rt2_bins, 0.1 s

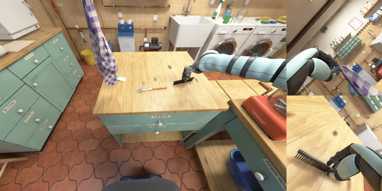R 684 -300 852, 0 0 -100, 100 1 0, 10, tips 13 25 105, 21 45 106, 2 48 105. L 585 140 1256, 71 -7 -70, -70 7 -71, 0, tips 12 -40 102, 19 -49 105, 4 -50 104. Base. Head -3 34. Camera 219 -5 1246, 65 -4 -76, -5 -100 1

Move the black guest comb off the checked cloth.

0 128 128 128 128 128 128 213 128 130 127 127 127 129 129 127 128 128 128 128 128 128 128 254 128 128 128 128 128 128 128 128 128 128 128 128 128 128
